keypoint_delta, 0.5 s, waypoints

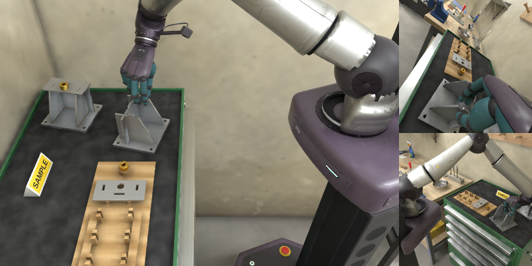R -148 615 786, -6 100 -6, -27 -8 -96, 20, tips 16 26 124, 25 60 127, 6 63 125, -10 42 58, -22 41 53. Base. Camera 720, 0 69 72, 100 0 0

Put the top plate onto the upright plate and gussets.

R500471501505502516495499482t499494500i499513498m500511500r500499506l500499505 B500500500
